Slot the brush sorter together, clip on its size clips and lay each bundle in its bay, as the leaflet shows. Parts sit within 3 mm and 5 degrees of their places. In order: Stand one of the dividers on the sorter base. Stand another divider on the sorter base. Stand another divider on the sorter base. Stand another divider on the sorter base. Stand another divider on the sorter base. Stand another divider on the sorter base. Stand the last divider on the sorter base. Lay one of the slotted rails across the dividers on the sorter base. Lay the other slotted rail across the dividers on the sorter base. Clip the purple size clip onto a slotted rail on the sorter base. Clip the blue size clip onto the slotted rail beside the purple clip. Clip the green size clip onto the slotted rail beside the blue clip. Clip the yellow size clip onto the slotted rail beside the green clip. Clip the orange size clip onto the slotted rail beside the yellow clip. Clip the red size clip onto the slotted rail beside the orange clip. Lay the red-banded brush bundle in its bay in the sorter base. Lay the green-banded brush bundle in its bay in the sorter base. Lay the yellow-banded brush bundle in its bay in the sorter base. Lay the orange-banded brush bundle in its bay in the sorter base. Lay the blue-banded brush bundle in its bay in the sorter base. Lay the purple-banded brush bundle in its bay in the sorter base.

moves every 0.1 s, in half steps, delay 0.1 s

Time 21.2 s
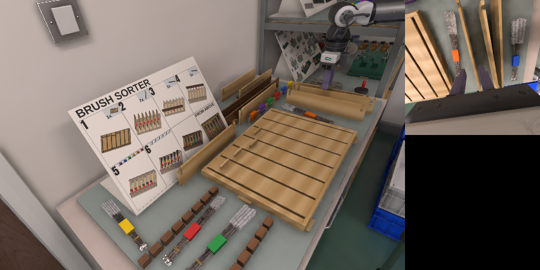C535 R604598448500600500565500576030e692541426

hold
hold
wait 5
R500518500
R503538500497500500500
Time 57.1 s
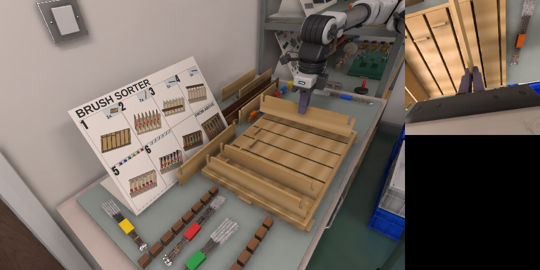C535 R564595403499600502565499576005e639537454

R430498426500502503500
R430500426
R434500430
R442502437
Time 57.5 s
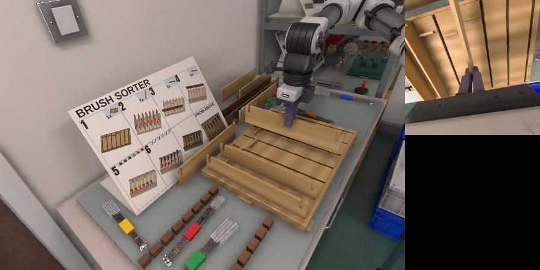C535 R551595389498600502566499575005e618533453

R452510449
R462522459
R472530474
R485534486
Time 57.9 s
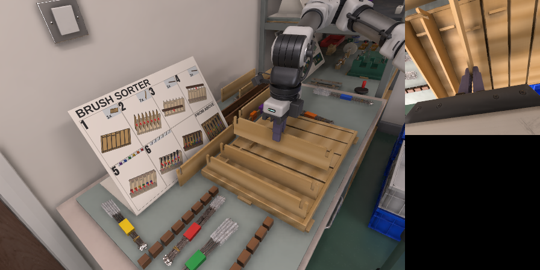C535 R542599378498600502566500575005e598532449

R496528495
R499520498
hold
R500502500
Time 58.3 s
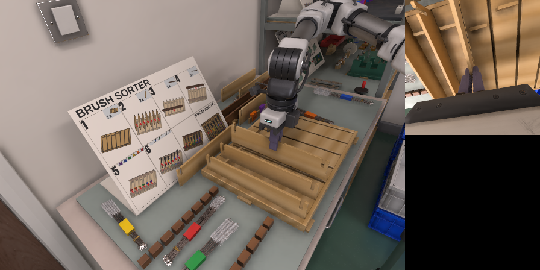C535 R540604377498600502566500575005e594535449

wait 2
R500504500
R500510500500502500500
R502510499
R503508500
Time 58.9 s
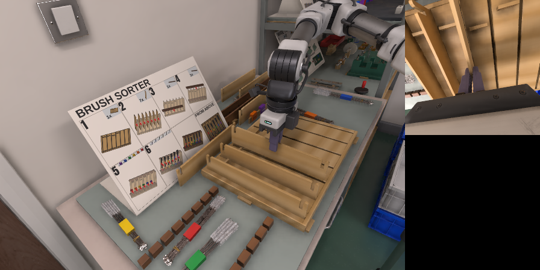C535 R540605377498600502566500575005e594535449

R502506499
R502504499
R503502497
R503500497
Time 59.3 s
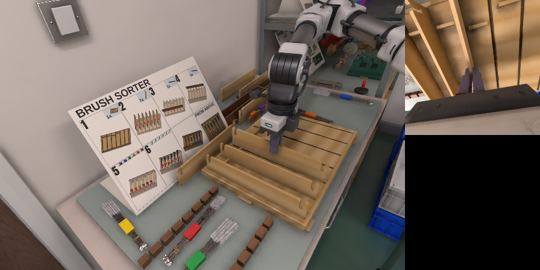C535 R541607377498600502566500575005e594536449

R505500496
hold
R503502497
R503504497499500498500
